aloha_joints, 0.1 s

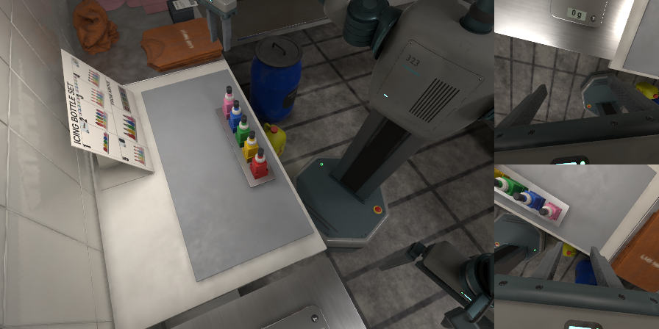R joints 75 107 -60 119 -79 100 13, 313 -606 265, 0 1 -100, 2 -100 -1, 58. L joints 87 46 -63 110 -83 114 -115, 550 261 297, 0 0 -100, 0 -100 0, 128. Torso joints 719. Base. Camera 826 55 876, -35 -35 -87, -73 69 2
[1.524, 0.799, -1.098, 1.917, -1.445, 1.994, -2.003, 1.00, 1.305, 1.861, -1.056, 2.074, -1.370, 1.752, 0.234, 0.45, 0.719, 0.000, 0.000, 0.000]

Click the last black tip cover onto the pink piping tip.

[1.524, 0.798, -1.098, 1.917, -1.446, 1.994, -2.004, 1.00, 1.311, 1.876, -1.077, 2.063, -1.384, 1.744, 0.205, 0.45, 0.720, 0.000, 0.000, -0.001]
